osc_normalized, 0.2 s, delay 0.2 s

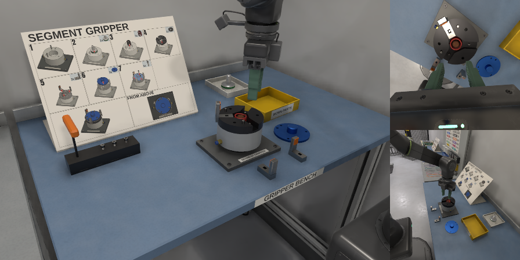R 447 94 168, 0 -1 -100, 61 -79 0, 42. Base. Camera -38 579 459, 72 -48 -51, -55 -84 1

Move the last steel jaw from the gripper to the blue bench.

[0.116, 0.129, -0.031, -0.008, -0.004, 0.203, 0.24, 0.000, 0.000, 0.000]
